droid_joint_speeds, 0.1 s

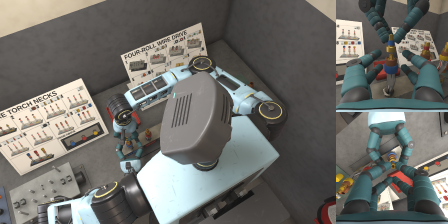R joints 80 -2 -90 90 -102 89 -149, 370 114 174, 5 2 -100, 49 87 4, 4, tips 18 -8 131, 19 12 131, -19 6 130, -19 -4 130. L joints 36 49 -116 108 -91 -84 -140, 368 118 119, 90 -38 22, -39 -92 0, 42, tips 19 29 131, 19 -30 132, -19 -29 131, -19 29 131. Torso joints 780. Base. Camera -88 165 1079, 45 -23 -86, -49 -87 -2

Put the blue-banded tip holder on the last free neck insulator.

[-0.01, 0.01, -0.01, 0.01, -0.01, -0.01, 0.00, 1.00, 0.000, 0.000, 0.000, 0.000, 0.000, 0.000, 0.000, 0.000, 0.000, 0.000, 0.000, 0.000, 0.00, 0.00, 0.00, 0.00, 0.00, 0.00, 0.00, 0.62, 0.000, 0.000, 0.000, 0.000, 0.000, 0.000, 0.000, 0.000, 0.000, 0.000, 0.000, 0.000, 0.000, 0.000, 0.000, 0.00]
